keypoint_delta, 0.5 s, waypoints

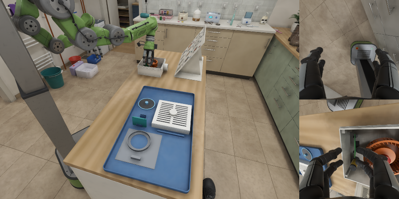R -5 498 994, -8 94 -35, 25 35 90, 34, tips 18 -25 147, 18 25 147, -18 25 147, -18 -25 147. L -443 524 1218, 0 100 0, 65 0 -76, 126, tips 18 74 147, 18 -74 147, -18 -74 147, -18 74 147. Base. Camera 581, 1 64 77, 100 -1 0

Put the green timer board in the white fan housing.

R502502501505512526496496493t500510498i500487498m500487498r500513498 L500500500500500500500500500 B500500500
